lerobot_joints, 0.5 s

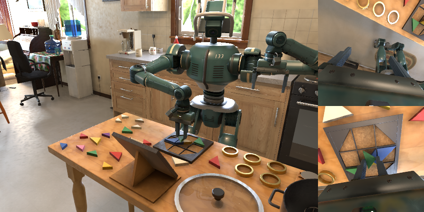R joints 84 15 -95 91 -96 84 82, 441 -8 57, 0 0 -100, -9 -100 0, 28. L joints 113 84 -75 135 -60 114 -123, 254 319 282, 0 0 -100, 0 -100 0, 110. Torso joints 359. Base. Camera 1368 364 590, -82 -44 -36, -46 89 -1
{"right_j1.pos": 83.8, "right_j2.pos": 15.5, "right_j3.pos": -94.6, "right_j4.pos": 91.3, "right_j5.pos": -96.0, "right_j6.pos": 84.1, "right_j7.pos": 81.8, "right_grip.pos": 26, "left_j1.pos": 113.1, "left_j2.pos": 84.4, "left_j3.pos": -75.3, "left_j4.pos": 134.7, "left_j5.pos": -59.9, "left_j6.pos": 114.1, "left_j7.pos": -122.8, "left_grip.pos": 100, "t1.pos": 359.1, "forward.pos": 0.0, "left.pos": 0.0, "turn_left.pos": 0.0}

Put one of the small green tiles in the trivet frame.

{"right_j1.pos": 82.5, "right_j2.pos": 11.0, "right_j3.pos": -94.8, "right_j4.pos": 87.4, "right_j5.pos": -97.0, "right_j6.pos": 83.5, "right_j7.pos": 87.6, "right_grip.pos": 23, "left_j1.pos": 113.2, "left_j2.pos": 84.4, "left_j3.pos": -75.2, "left_j4.pos": 134.6, "left_j5.pos": -59.9, "left_j6.pos": 114.1, "left_j7.pos": -122.8, "left_grip.pos": 100, "t1.pos": 359.1, "forward.pos": -0.1, "left.pos": -0.1, "turn_left.pos": 0.0}
